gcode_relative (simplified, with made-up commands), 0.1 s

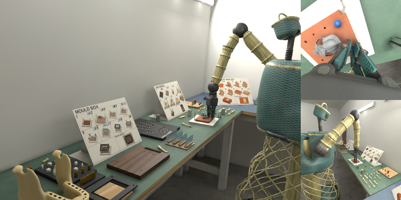R 556 -24 911, 0 0 -100, -51 -86 0, 10. Base. Camera -273 1917 1487, 58 -78 -22, -79 -61 4

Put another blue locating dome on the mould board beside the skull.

G91 G1 X0.0 Y0.1 Z1.1 A0.0 B0.0 C0.0 S0.0
